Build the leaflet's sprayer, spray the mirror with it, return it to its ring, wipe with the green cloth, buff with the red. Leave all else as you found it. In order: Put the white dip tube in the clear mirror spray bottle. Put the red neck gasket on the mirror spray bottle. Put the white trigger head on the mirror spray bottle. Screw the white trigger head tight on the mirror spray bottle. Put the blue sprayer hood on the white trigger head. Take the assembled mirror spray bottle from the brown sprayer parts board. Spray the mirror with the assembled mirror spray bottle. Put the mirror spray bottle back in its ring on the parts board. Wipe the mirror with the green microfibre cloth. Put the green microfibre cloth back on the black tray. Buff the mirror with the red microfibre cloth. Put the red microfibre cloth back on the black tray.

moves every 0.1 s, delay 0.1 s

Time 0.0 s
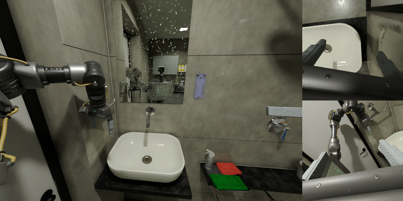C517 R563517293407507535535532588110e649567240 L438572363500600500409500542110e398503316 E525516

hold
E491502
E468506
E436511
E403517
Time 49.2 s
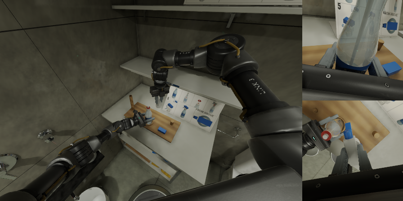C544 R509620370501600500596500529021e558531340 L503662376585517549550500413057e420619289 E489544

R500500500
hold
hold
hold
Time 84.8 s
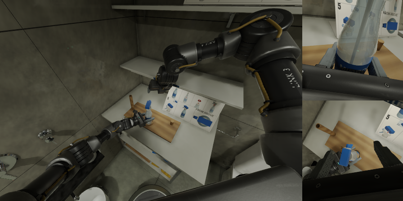C544 R509599378477582553596510525088e582517333 L502661376585517549550500413056e419619289 E489544

R500480500505482506500 L500478500
R496481497506482505500 L500473499
R492480494506482505500 L498471498
R487480490506482505500 L493467490500500500500
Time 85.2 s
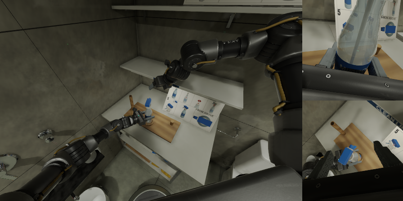C544 R508591377458575550585513551088e596519329 L502653376585517549550500413056e413618289 E489544

R485481487507482505500 L487462482499500501500
R483481484507482505500 L483461476
R482481480506482505500 L482460475500499500500
R481481477507482504500 L483460475
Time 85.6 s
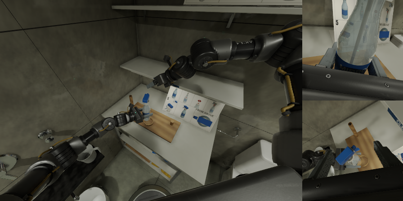C544 R502583372440567544567513573088e603521327 L496638368585519550551500414056e397616283 E489544

R481482475507483504500e506499496 L483461475501499500500
R482482471506482504500 L482460475501498500500
R484482469506482504500 L482461474501498500500
R486483466506482504500 L483462474501498499500
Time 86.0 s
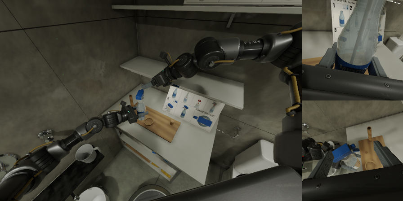C544 R494575360427560532546508589088e606521325 L489620358583519553553501415056e384612277 E489544

R490484465506482503500 L483462474501497499500
R494483463506481503500 L483462473500496499500
R497484465505483503500e510499494 L485465475500496498500
R498491477502489502500e506498496 L491478484
